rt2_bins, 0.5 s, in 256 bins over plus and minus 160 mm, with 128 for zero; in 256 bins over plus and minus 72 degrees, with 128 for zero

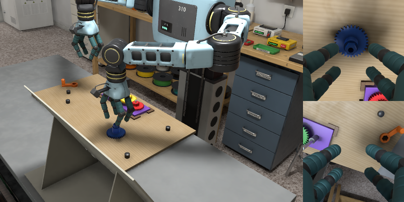R 418 -171 181, -1 1 -100, 39 -92 -1, 31, tips 19 -24 131, 19 24 131, -19 24 131, -19 -24 131. L 508 127 75, 0 0 -100, 2 -100 0, 37, tips 19 27 131, 19 -27 131, -19 -26 131, -19 26 131. Base. Camera 1020 806 608, -61 -62 -49, -73 68 4

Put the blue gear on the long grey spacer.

0 159 61 83 128 128 163 185 128 128 128 128 128 128 128 128 128 128 128 128 128 128 128 128 128 128 171 128 128 128 128 128 128 128 128 128 128 128 128 128 128 128
